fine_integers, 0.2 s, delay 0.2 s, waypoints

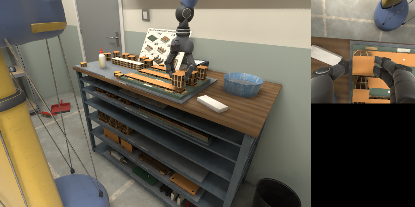R 330 -623 1001, 0 1 -100, 38 92 1, 50, tips 0 -37 176, 15 36 178, -15 36 178. Base. Camera -487 -734 1267, 85 24 -46, 28 -96 1
32993,-62308,100069,-6162,-30786,-131,5043,0,-3682,17630,1517,3607,17783,-1517,3615,17757,0,0,0

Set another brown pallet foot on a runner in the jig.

32874,-62222,99170,-6164,-30797,-146,3517,0,-2025,17230,1517,2157,17476,-1517,2359,17466,8,-1,3
